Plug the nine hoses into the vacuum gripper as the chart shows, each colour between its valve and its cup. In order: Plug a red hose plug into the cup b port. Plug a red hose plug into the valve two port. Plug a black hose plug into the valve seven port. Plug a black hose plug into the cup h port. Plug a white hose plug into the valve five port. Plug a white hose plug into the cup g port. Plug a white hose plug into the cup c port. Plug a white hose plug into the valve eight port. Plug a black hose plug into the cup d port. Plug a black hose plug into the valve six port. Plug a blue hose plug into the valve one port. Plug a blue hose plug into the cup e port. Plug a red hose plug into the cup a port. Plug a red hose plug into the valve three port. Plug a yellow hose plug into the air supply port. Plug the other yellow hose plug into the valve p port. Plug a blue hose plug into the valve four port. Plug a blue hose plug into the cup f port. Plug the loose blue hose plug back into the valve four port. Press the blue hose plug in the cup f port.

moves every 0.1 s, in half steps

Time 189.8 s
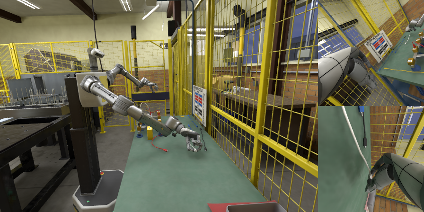C513 R548614463505557418600496503002t517536622i519562624m507548573r489543565e443546481 L487561722538588470430548553013t516470622i518429623m507453581r490456571e375489749

R498498500
R497496503502500500500t501506498m500500497r500501497
R493490519507502506500
R487486536515504512500m500501497r500501498e512476501
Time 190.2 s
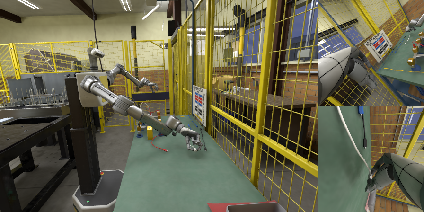C513 R548614464504558419600497503002t517536622i519562624m507548570r489544562e443546481 L487561722538588470430548553013t516470622i518429623m507453581r490456571e375489749

R484478554522506520500i501494497r500502499
R481474565525506523500t501508498i501492497
R481474574528502526500t501509497i501491496
R479474573530500526500t501511496i501490495
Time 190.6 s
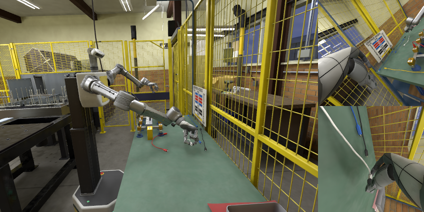C513 R544610478492571430599513501003t517536622i519562624m507549567r489546561e445538481 L487561722538588470430548553013t516470622i518429623m507453581r490456571e375489749

R479472573530498528500t501512496i502489494
R479470573530496526500t501513495i502487493e521464514
R479472573530494526500t501513496
R479474573530492526500t501513496i502488494
